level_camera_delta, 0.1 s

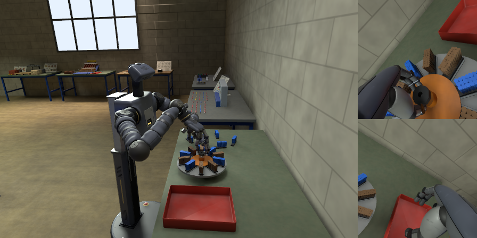R 83 520 1110, 0 100 0, 95 0 -32, 59, tips 15 10 124, 23 84 126, 6 84 125, -10 40 66, -21 39 60. L 133 709 1339, 0 100 0, -86 0 51, 32, tips 13 -22 124, 24 -70 126, 7 -68 125, -9 -41 58, -21 -41 52. Base. Camera 1645, -1 33 94, 100 3 0

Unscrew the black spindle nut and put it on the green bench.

R500500499500500500501t500500500i500500500m500500500r500500499l500500499 L500498498500501500485t507461485i497522493m499517493r499499499l500500500 B500500500
